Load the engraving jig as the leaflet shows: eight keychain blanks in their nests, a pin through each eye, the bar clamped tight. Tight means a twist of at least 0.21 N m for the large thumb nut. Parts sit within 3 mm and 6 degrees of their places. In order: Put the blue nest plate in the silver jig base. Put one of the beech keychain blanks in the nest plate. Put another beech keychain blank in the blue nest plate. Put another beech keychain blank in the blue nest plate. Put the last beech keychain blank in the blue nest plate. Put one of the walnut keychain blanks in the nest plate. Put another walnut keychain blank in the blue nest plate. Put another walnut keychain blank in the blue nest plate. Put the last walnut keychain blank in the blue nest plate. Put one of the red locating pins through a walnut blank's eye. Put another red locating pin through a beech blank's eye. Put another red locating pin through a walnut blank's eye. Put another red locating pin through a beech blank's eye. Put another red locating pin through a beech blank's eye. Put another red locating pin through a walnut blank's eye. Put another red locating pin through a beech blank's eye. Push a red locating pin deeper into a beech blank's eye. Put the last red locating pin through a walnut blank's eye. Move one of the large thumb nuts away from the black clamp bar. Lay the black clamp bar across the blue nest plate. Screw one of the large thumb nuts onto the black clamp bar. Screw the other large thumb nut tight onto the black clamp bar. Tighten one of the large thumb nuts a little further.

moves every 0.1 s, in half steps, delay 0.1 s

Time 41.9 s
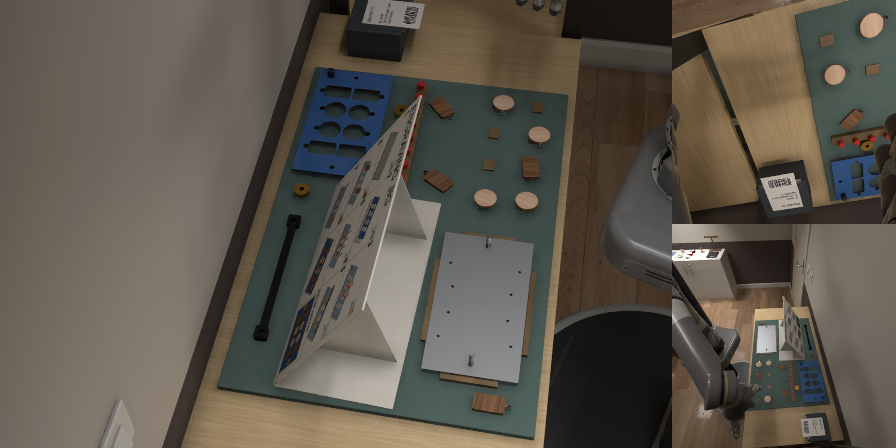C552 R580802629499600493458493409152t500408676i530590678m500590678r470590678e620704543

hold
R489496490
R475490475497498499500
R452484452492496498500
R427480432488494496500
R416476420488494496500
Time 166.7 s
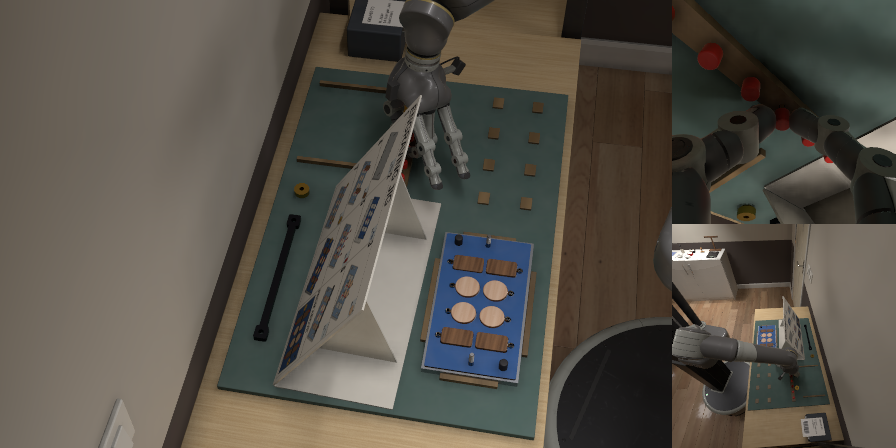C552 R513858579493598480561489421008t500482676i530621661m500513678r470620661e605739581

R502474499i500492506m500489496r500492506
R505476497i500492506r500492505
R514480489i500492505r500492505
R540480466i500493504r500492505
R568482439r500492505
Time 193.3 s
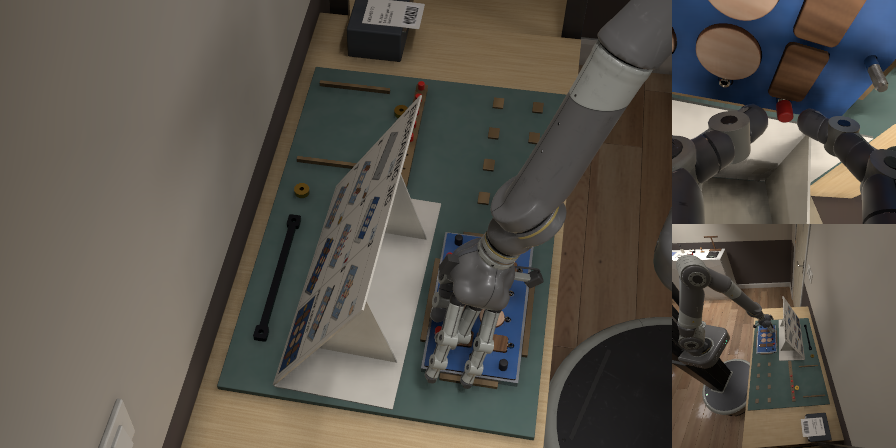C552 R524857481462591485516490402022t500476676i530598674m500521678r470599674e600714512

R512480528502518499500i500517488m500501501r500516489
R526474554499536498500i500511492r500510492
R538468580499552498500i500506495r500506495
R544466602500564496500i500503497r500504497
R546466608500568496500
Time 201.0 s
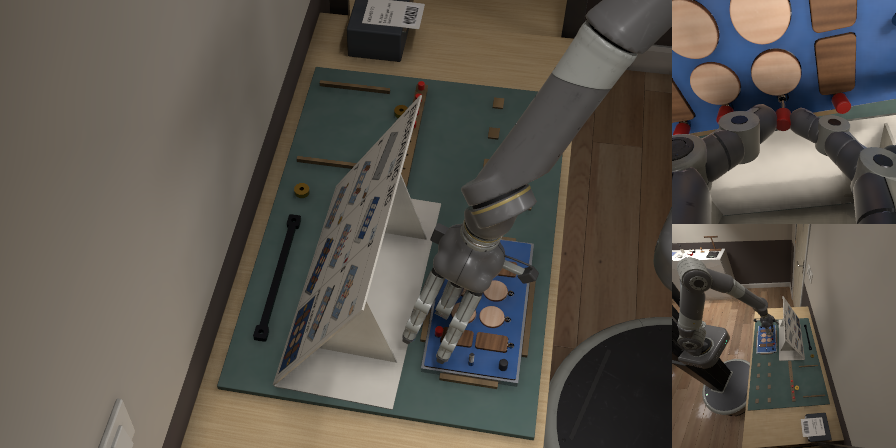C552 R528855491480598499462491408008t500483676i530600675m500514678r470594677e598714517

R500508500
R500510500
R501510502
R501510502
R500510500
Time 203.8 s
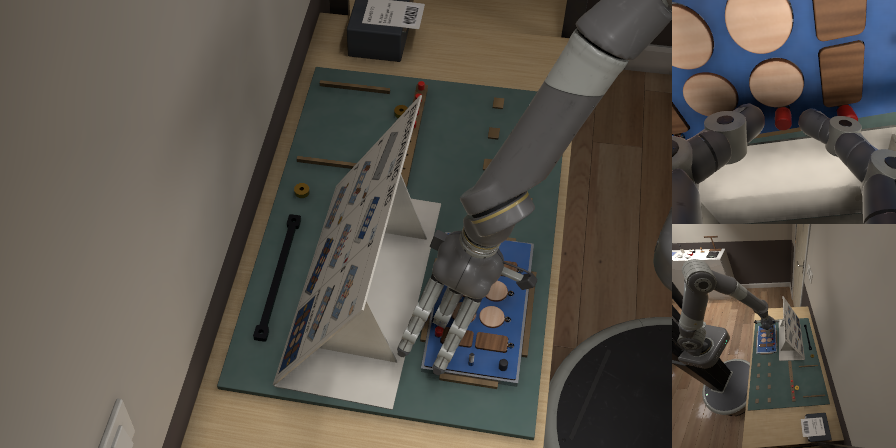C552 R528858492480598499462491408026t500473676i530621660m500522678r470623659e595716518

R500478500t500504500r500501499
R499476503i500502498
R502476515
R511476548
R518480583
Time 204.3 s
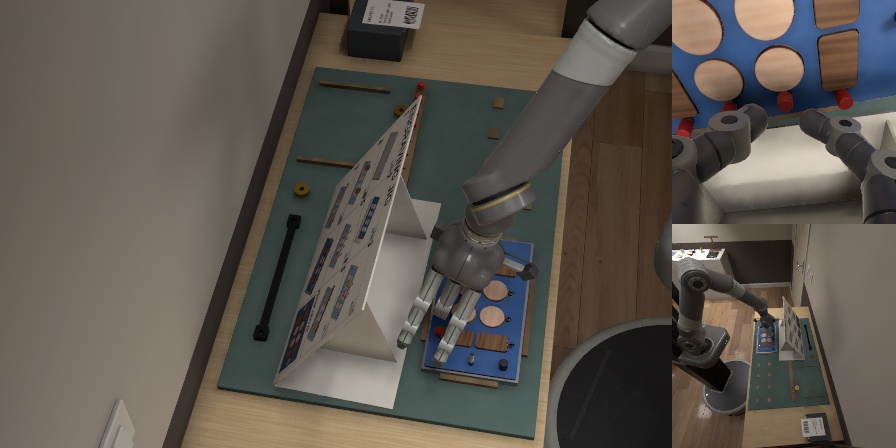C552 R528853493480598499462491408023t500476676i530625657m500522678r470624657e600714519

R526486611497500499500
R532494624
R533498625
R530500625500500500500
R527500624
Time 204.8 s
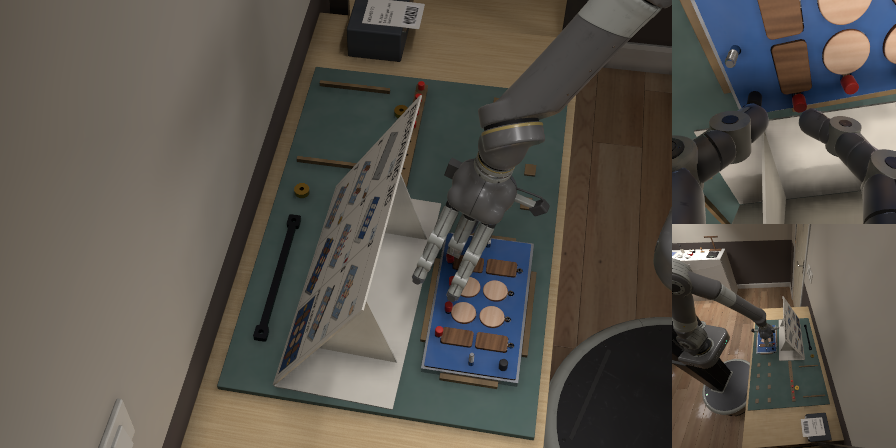C552 R536850523480598498462490408023t500476676i530624657m500522678r470624657e612709529

R527500624500502500500
R523502620500504500500
R510504616500510500500
R481504610500528500500
R452504605502546499500
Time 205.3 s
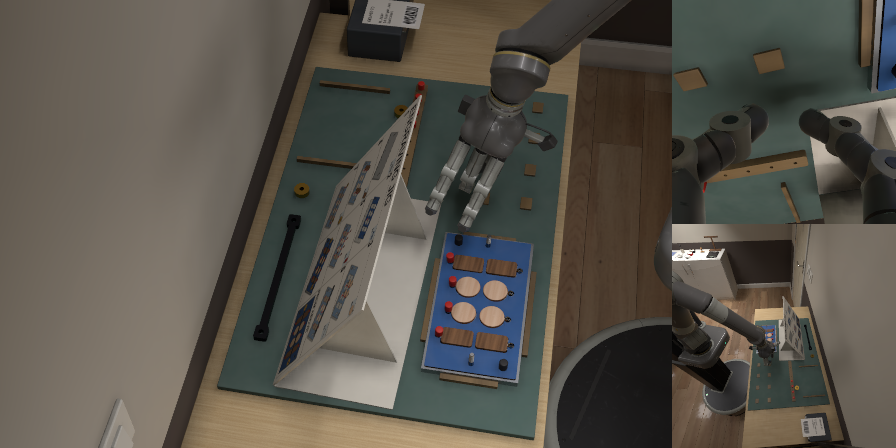C552 R542850556479598497459489409023t500476676i530624657m500522678r470624657e618710541

R433508600502556499500
R424508598500562500500
R423508599500564500500
R429512591503558501500
R449526562503542501500
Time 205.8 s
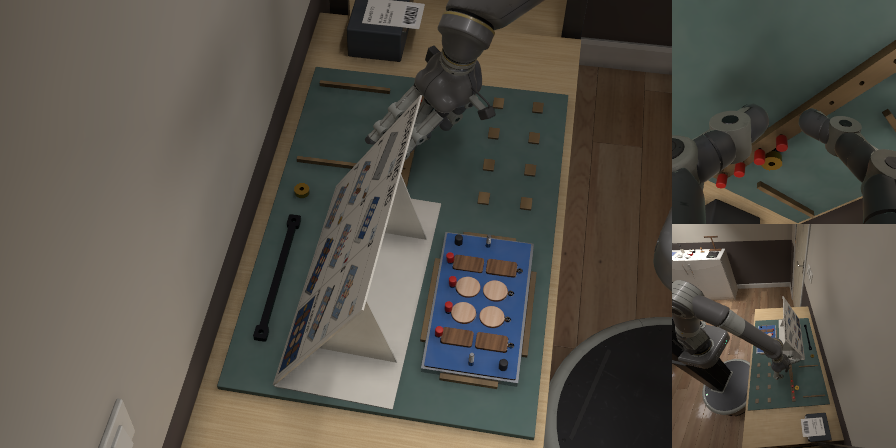C552 R525852585481598506419488443023t500476676i530624657m500522678r470625657e603719551

R471534532503524501500
R487530510504510502500
R494522499
R498510497
hold
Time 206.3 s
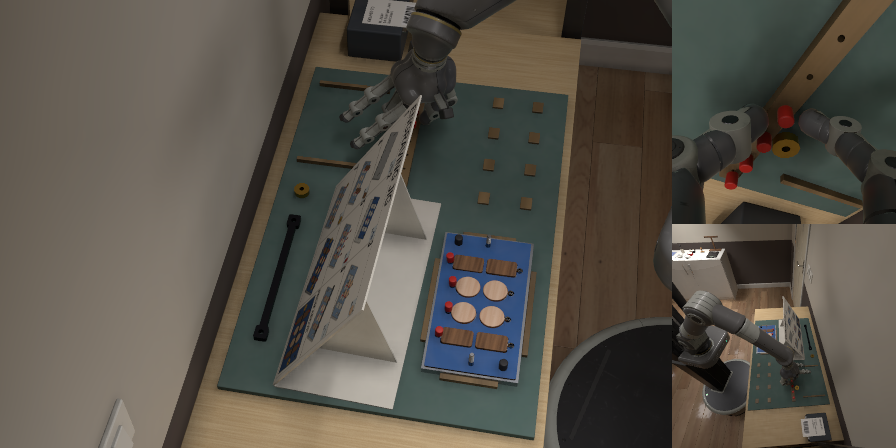C552 R518860594483598512408489462023t500476676i530624657m500522678r470625657e592727554

hold
Rt500501500
Rt500505500m500496500
R500498500
Rt500505500m500496500
R500500500t500505500m500495500
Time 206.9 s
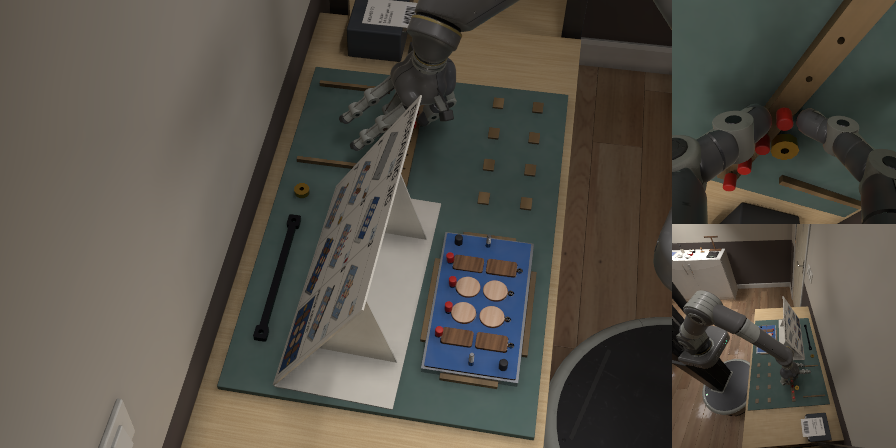C552 R518860594483598512409488461017t500479676i530624657m500519678r470625657e592727554

Rt500505500
R500498500t500505500m500495500
R500496500t500501499m500497499
R500494500t500504498i500496503m500492497r500496504
R500488500t500506497i500493506m500488495r500493506
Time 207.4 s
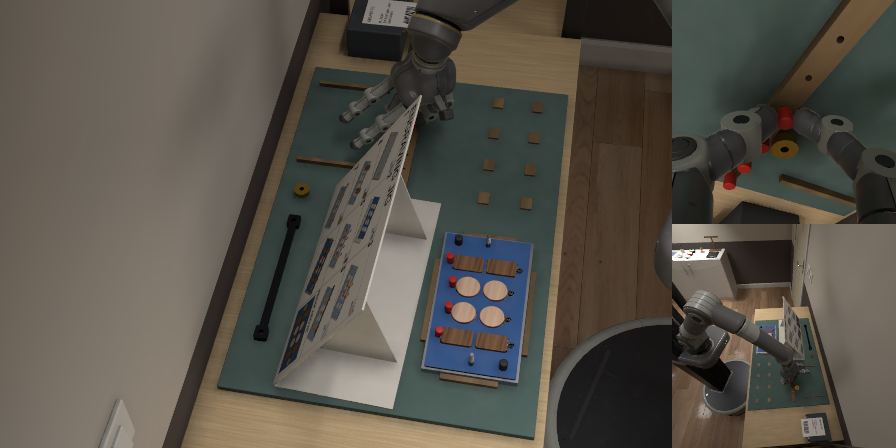C552 R518859594483598512409488461010t500483676i530624657m500516679r470625657e592727554

R500482500t500507497i500492506r500493506
R500478500t500508497i500492506m500488495r500492506
R502476499i500492506r500492506
R504476495i500492505r500492506
R509478488i500492505r500492505
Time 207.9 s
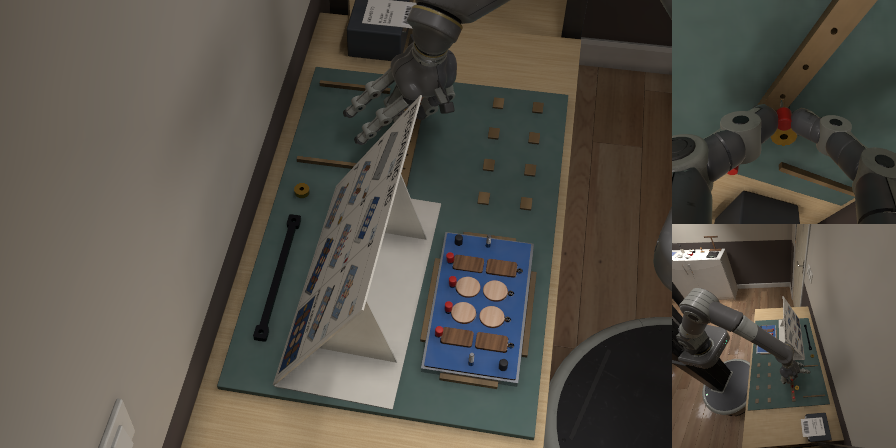C552 R518854594483598512409488461008t500484676i530614666m500515678r470614666e595725553

R530484465i500492505r500492505
R550486441i500492505r500494504
R565488427i500492505r500493504
R573492420i500492504r500496502
R578494417
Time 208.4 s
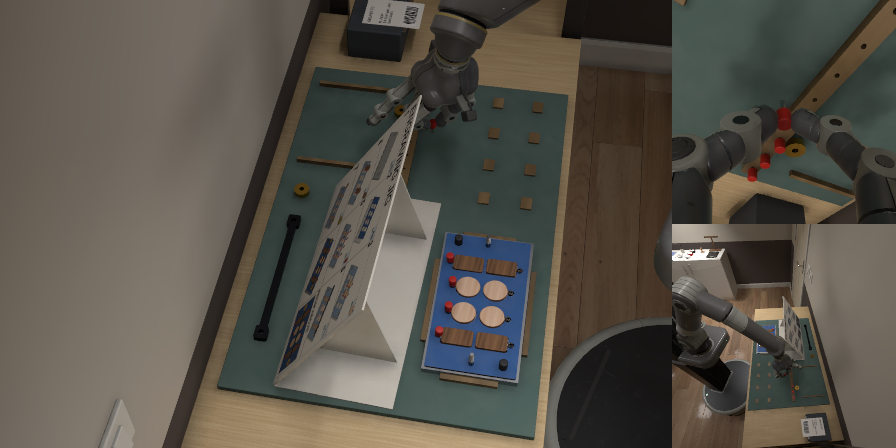C552 R528850582482598512409488461008t500484676i530601673m500515678r470603673e603717544

R578494414r500498501
R573494413
R564494409i500498501r500497501
R544498400
R522502390
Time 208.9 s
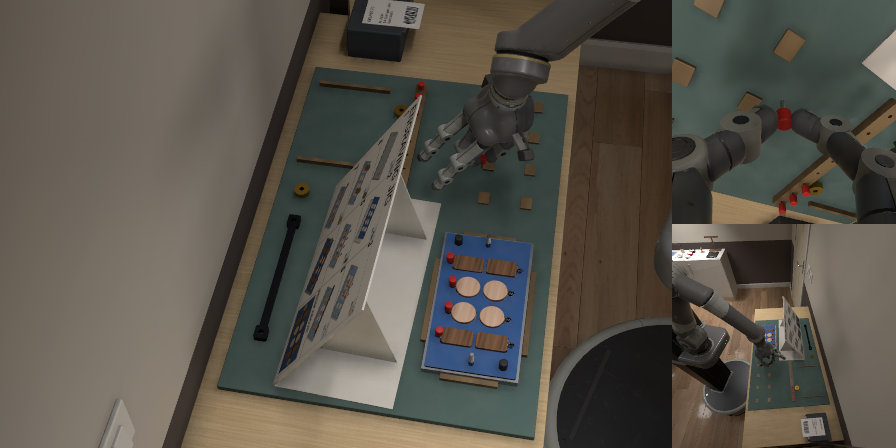C552 R548848558482598512409488461008t500484676i530596676m500515678r470599675e618707529

R508504387r500497501
R504504385
R500504382
R501504380
R500504382
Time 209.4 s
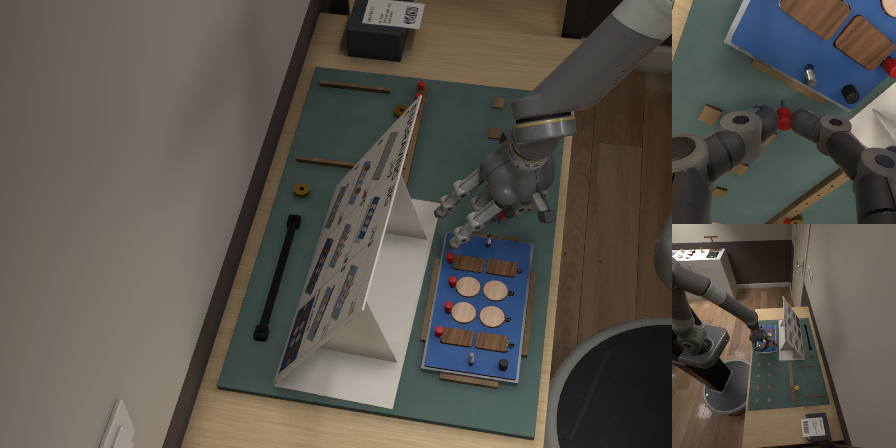C552 R552849526482598513408488461008t500484676i530594677m500515678r470595676e620706520

R503502383
R501504384
R498504391
R498504414
R502504442
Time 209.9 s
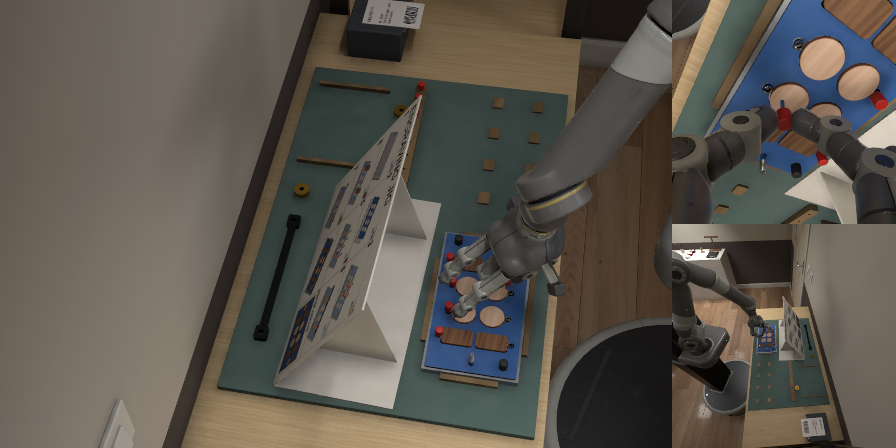C552 R552850494483598513408489462008t500484676i530594677m500515678r470595676e614708512

R502502473
hold
R500500500497500499500
hold
hold
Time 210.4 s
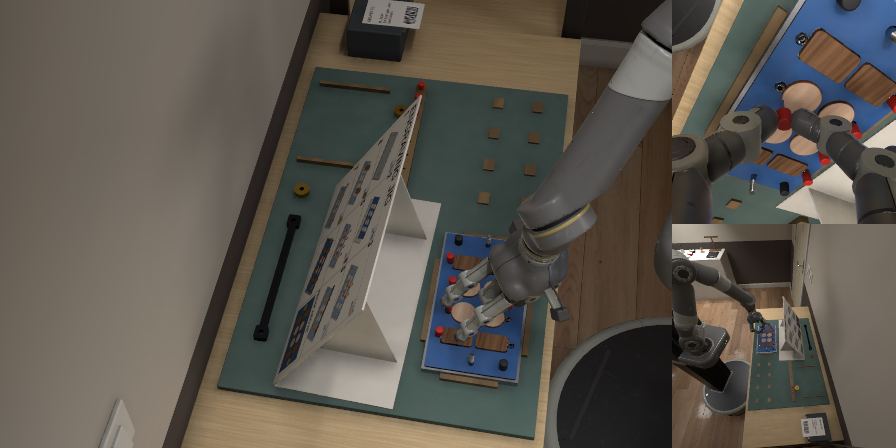C552 R552850486483598512408489462008t500484676i530594677m500515678r470595676e612709510

R501510502
R501518502
R501518502
R500514500
hold
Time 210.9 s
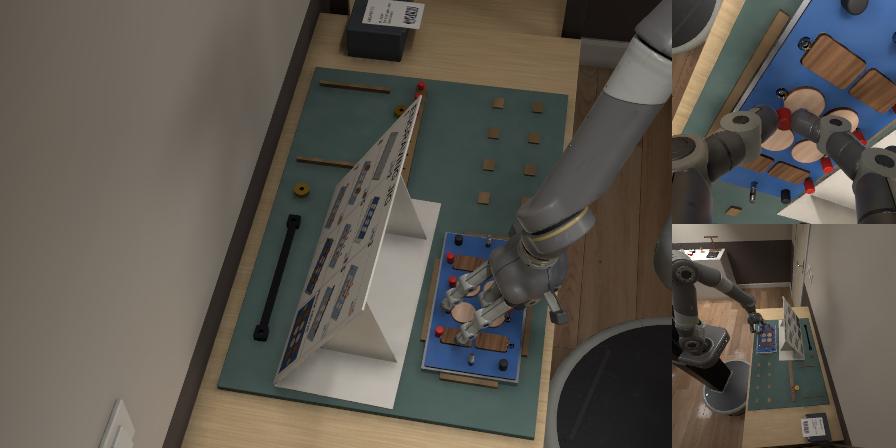C552 R552853486483598512408489462008t500484676i530594677m500515678r470595676e609710509

hold
hold
hold
R500504500t500507498m500490496e493504504
R500510500e489506505
R500512500t500506498
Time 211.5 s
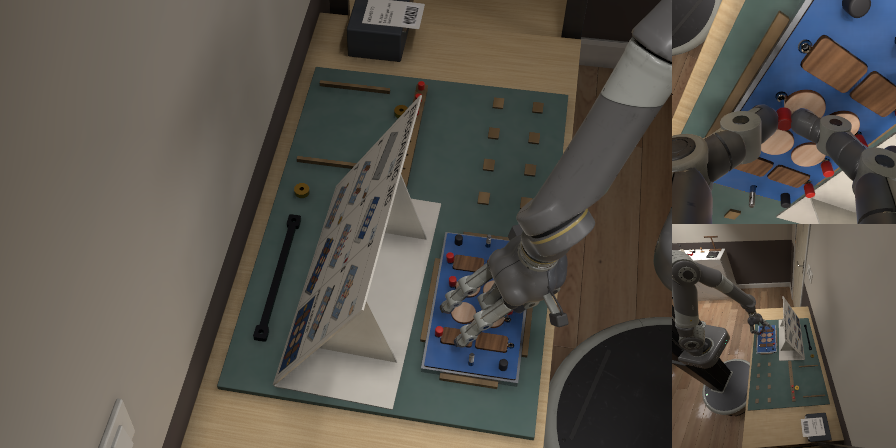C552 R552854486483598512408488462008t500484676i530594677m500515678r470595676e608710510

R500510500m500491497
R500508500
R502508499
R502510499
R500510500
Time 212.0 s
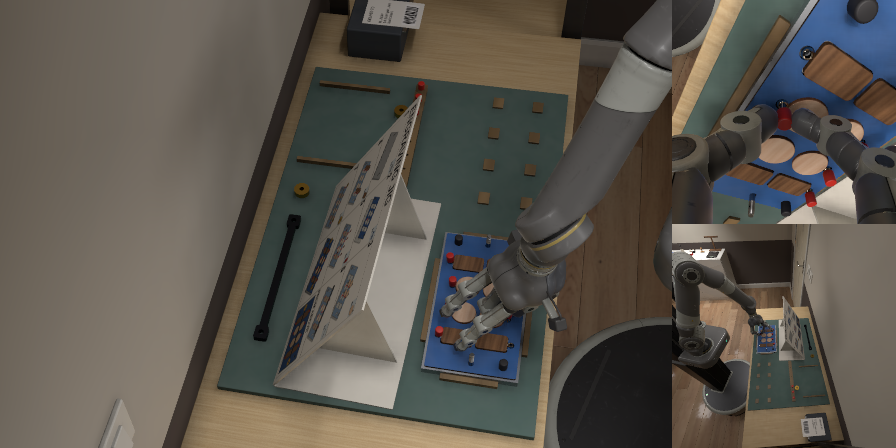C552 R552857486483598512408489462008t500484676i530594677m500515678r470595676e606711509

hold
hold
hold
hold
hold
hold
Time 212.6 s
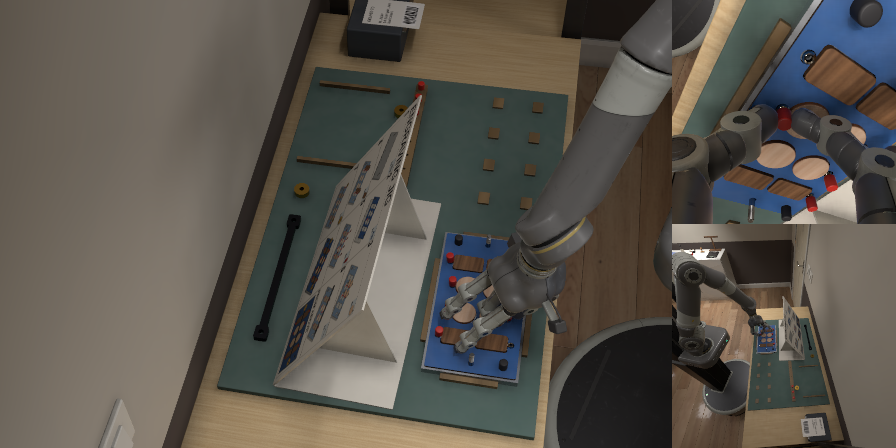C552 R552858486483598512408489462008t500484676i530594677m500515678r470595676e605712509

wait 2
Rt500503499m500495498
Rt500501500m500499500
Rt500498500m500503500
Rt500496500m500504500
Rt500496500m500505500
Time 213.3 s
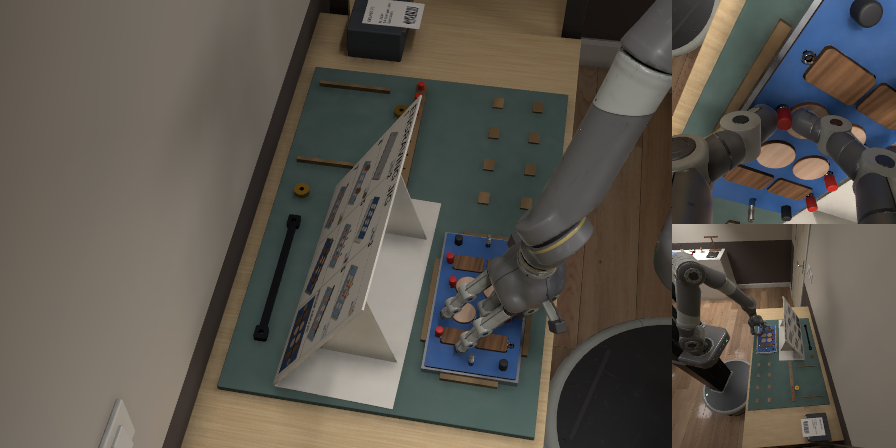C552 R552858486483598512408489462010t500483676i530594677m500516678r470595676e605712509

Rt500494500i500507497m500505500r500507497
Ri500517491r500518490
Ri500519489r500520489
Ri500516490r500516489
Ri500513491r500513490
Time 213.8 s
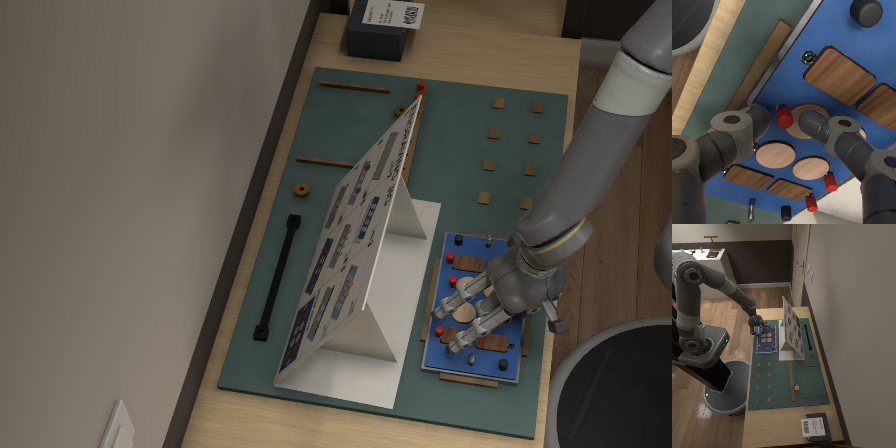C552 R552858486483598512408489462021t500477676i530611668m500521678r470613666e605712509

Ri500510492
R500496500i500507494r500506495
R501490502
R501484502i500502498r500502498
R502482503r500501499
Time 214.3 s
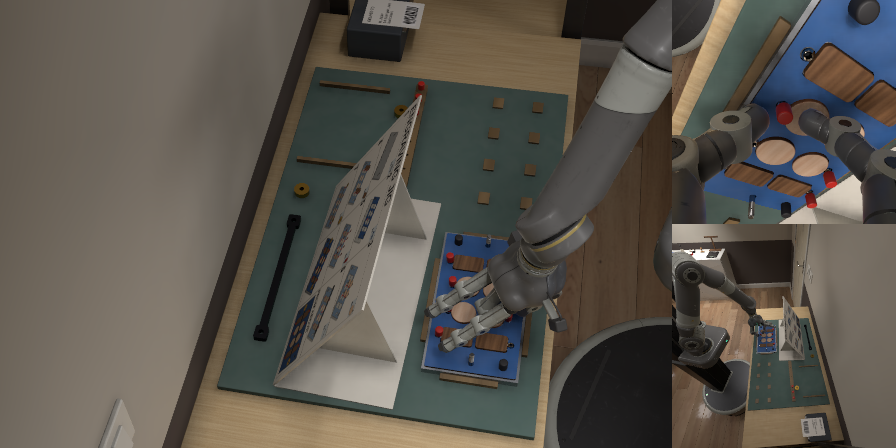C552 R552857486483598512408488461022t500476676i530624658m500522678r470624658e606711509

R501482509i500501499
R499480529i500503497
R500476561i500503497
R503470588
R503470604i500503497
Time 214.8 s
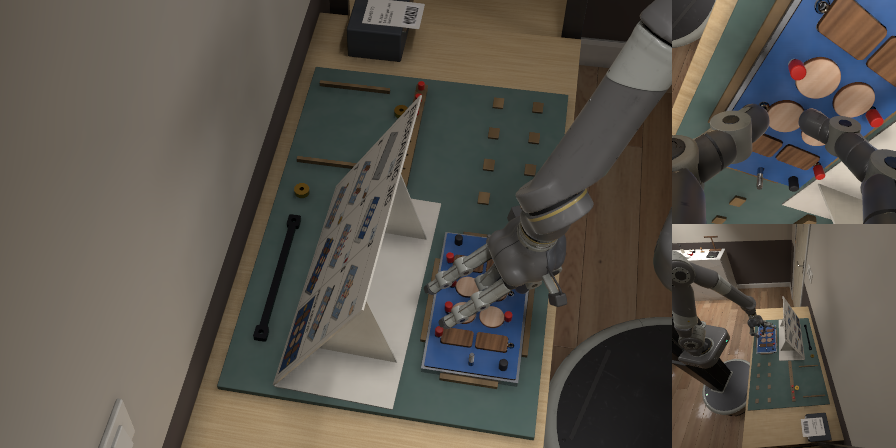C552 R552851496483598511408488461022t500476676i530622659m500522678r470624657e613708513

R501472612
R497472613
R495470614
R493470617
R488476618503498501500
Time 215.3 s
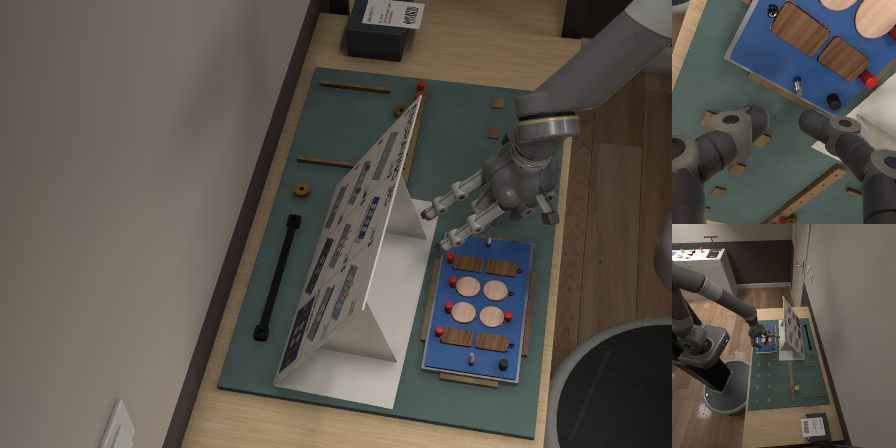C552 R552843527483598511408488462022t500476676i530622659m500522678r470624657e626705519

R480484616
R472490614502498499500
R467494617502498499500
R467496617502498499500
R464496614503498501500
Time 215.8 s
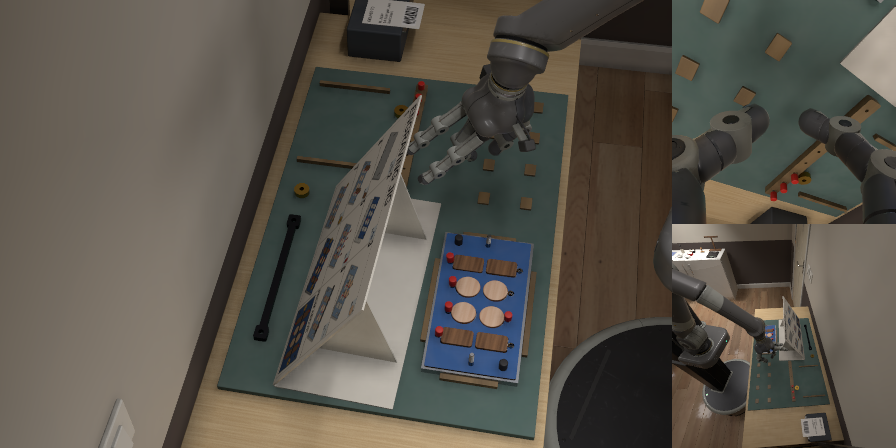C552 R546839556483598511409489460022t500476676i530622659m500522678r470624657e623706526

R462504610501498502500
R457518609
R452532605
R450544597503502501500
R450550590503504501500
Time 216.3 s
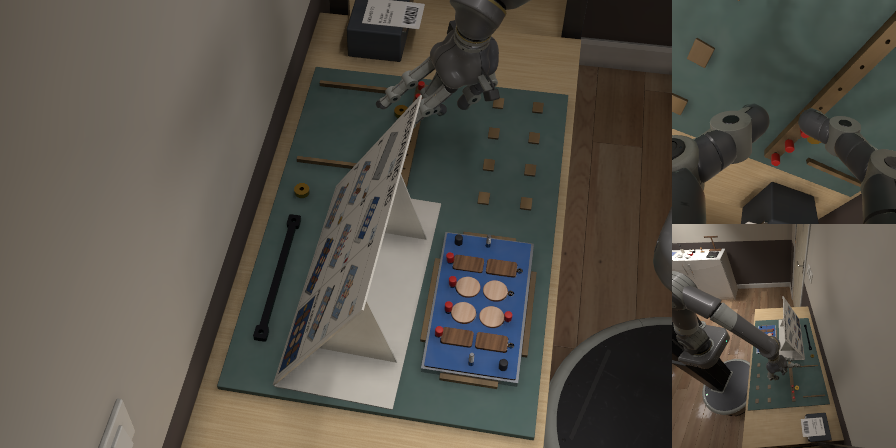C552 R533844590483598510410489459022t500476676i530622659m500522678r470624657e609713543

R449552588502504503500
R456550577502504503500
R468546555
R478538530
R488524512
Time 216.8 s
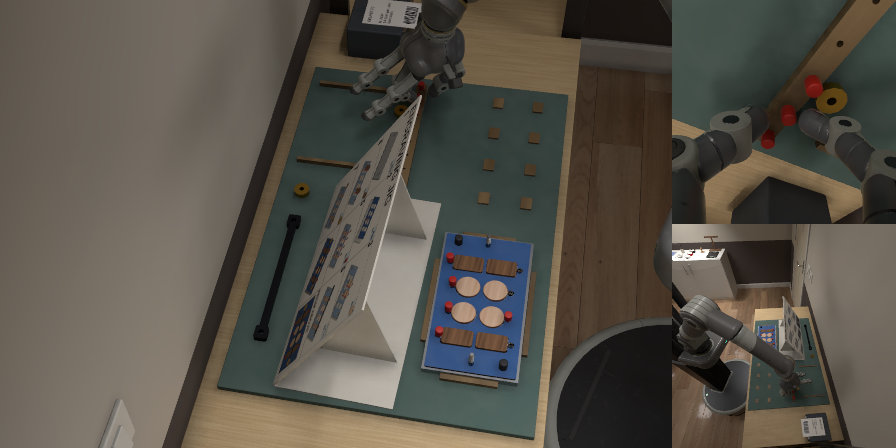C552 R522858610483598511408489461022t500476676i530622659m500522678r470624657e595728559

R496512500
hold
R501502497
hold
hold
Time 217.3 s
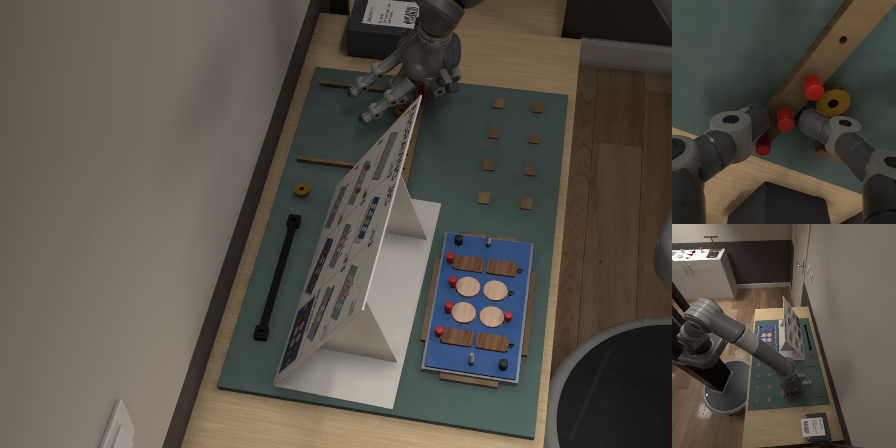C552 R521860611483598512409488461022t500476676i530622659m500522678r470624657e593731560

R499498498
R499496498
R499498498
hold
R500502500
hold
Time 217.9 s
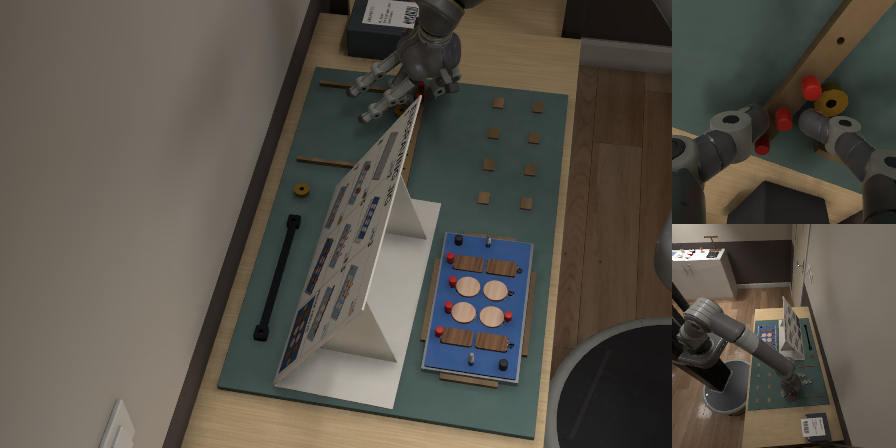C552 R521860611482598512409488461022t500476676i530622659m500522678r470624657e593730560

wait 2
R500498500t500505500i500502498m500495500
hold
Rt500505500
Rt500505500i500503497m500495500
Rt500505500m500495500
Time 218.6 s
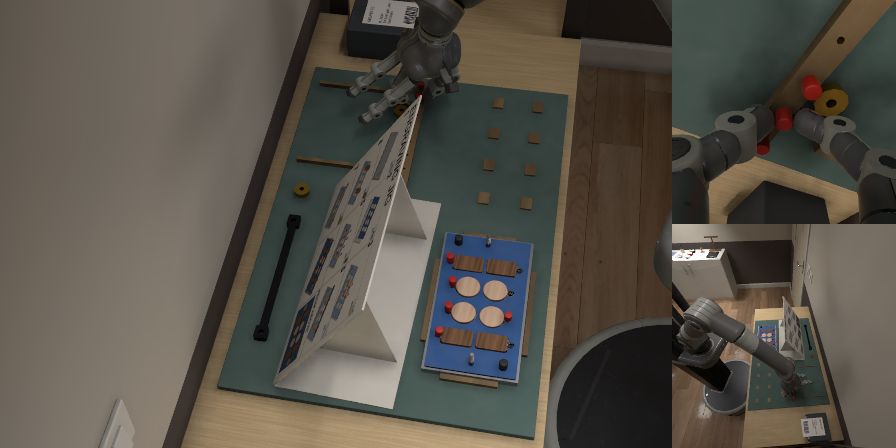C552 R521860611482598512409488461013t500481676i530621660m500517678r470624657e593730560

R500498500t500502500m500499500
R500496500t500502499i500503497m500496498r500499501
R502494499t500505497i500500499m500491496r500494505
R502488499t500507497i500496503m500488495r500493506
R499482498t500507497i500494505r500492506
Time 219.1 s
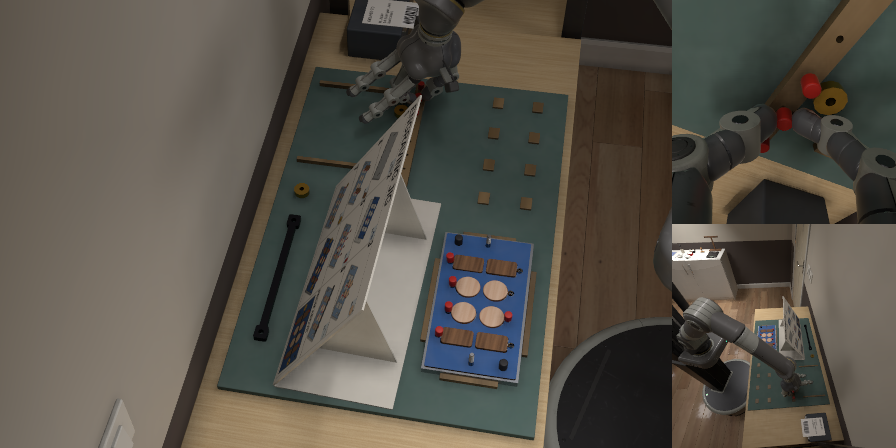C552 R521859611482598512409488461009t500483676i530619662m500515678r470623659e593730560

R497478499t500507497i500495504r500492506
R497474499i500496503r500492506
R502476496r500492505
R506480487i500497502m500489496r500492505
R515482460r500492505
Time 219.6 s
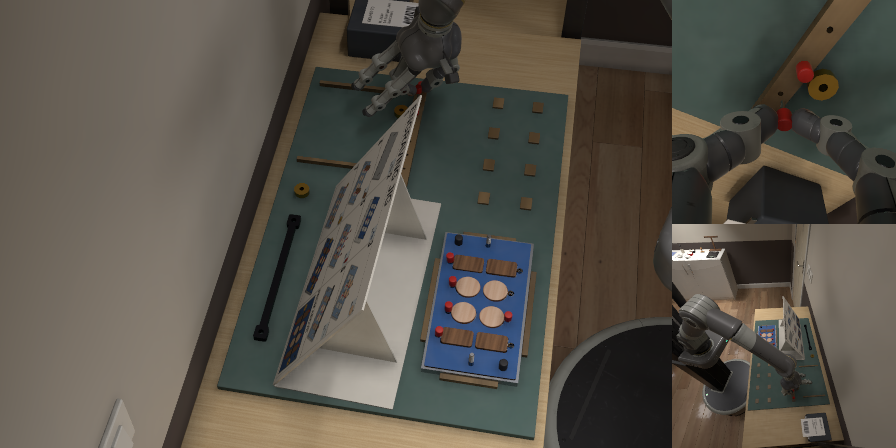C552 R521853610482598512409488461008t500484675i530610669m500515678r470610668e595727558

R528486431r500492505
R536492407i500499500r500492504
R541498392
R544500388i500497501r500496502
R545500390i500494503r500496502
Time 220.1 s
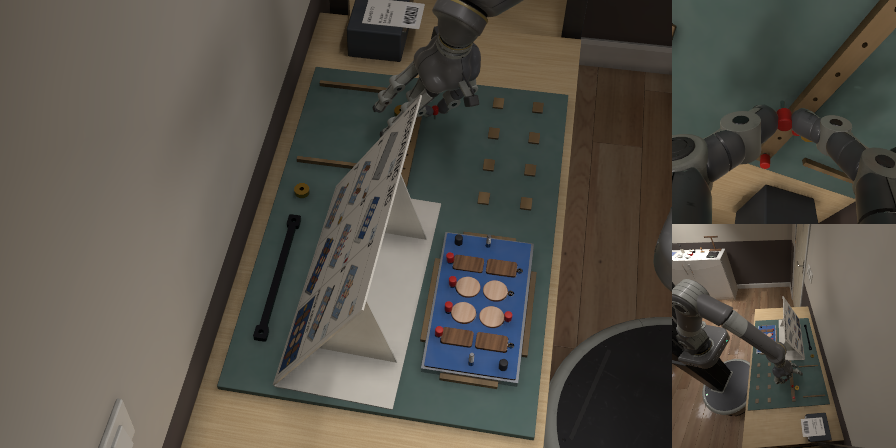C552 R529850590482598512409488461008t500484675i530607671m500515678r470598675e602718546

R541502392i500493504
R541504392i500493504
R542502394
R542498394
R543496391
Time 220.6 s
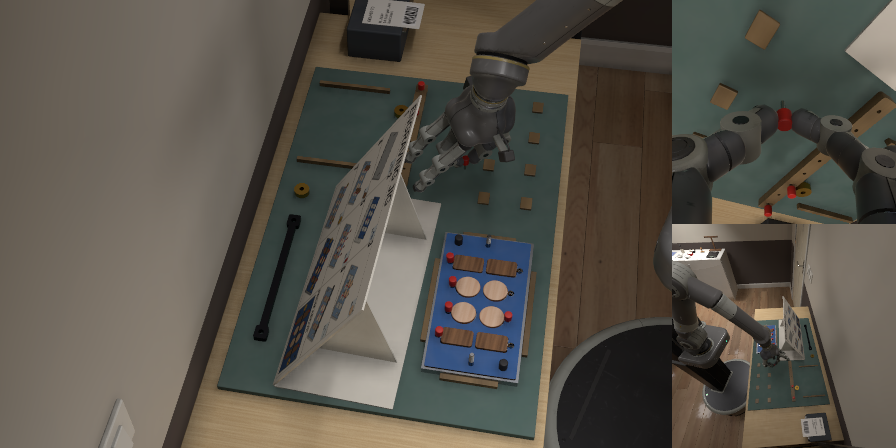C552 R541851559482598512409488461008t500484675i530598675m500515678r470595677e611710530

R544498388
R542500389
R541500392
R541502395
R539504400
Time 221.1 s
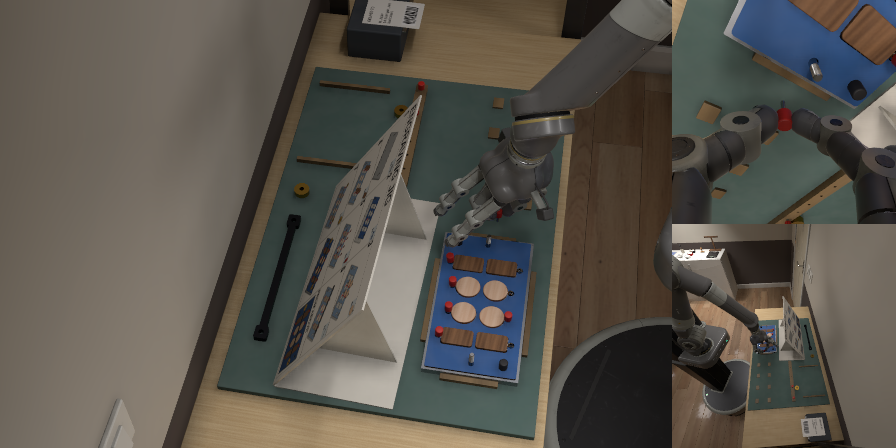C552 R553850529482598512409488461008t500484675i530598675m500515678r470595677e620706518

R532504422
R518502446
R509502473
hold
hold
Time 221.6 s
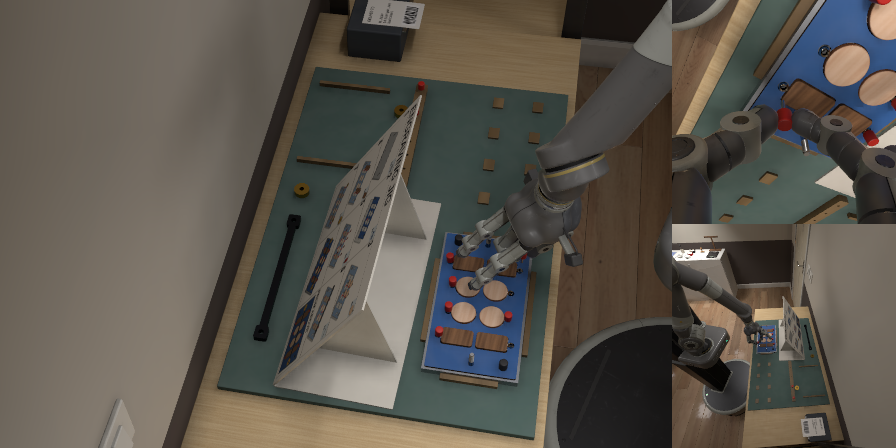C552 R560851510482598513409488461008t500484675i530598675m500515678r470595677e624705514

R498500501499500498500
hold
R500500500
hold
R499508498
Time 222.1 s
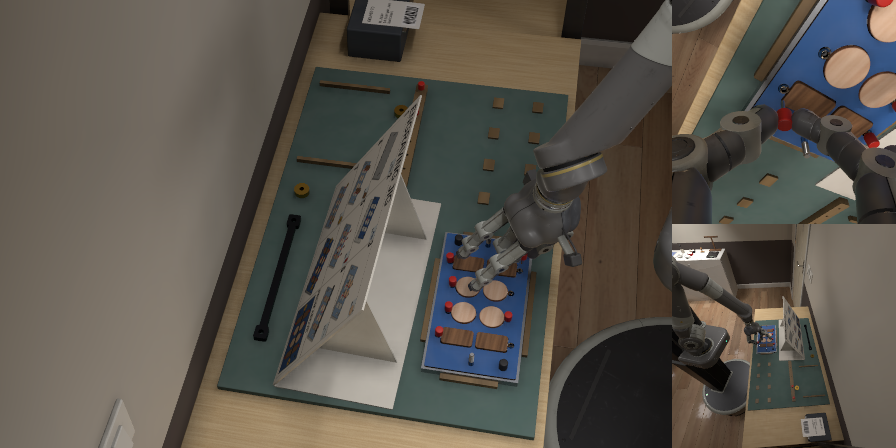C552 R560851510483598512408489461008t500484675i530598675m500515678r470595677e623705514

R499518498
R499518498
R500512500
hold
hold
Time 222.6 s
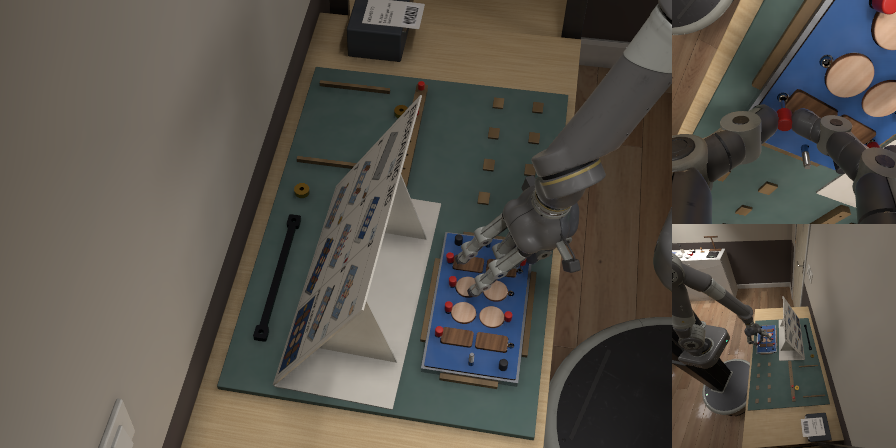C552 R559854510483598512408489461008t500484675i530598675m500515678r470595677e619706514

R500500500
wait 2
Rt500506498i500499500
R500502500t500505498m500490496
R498506501i500499500
R498508501i500498501
R500508500m500491497
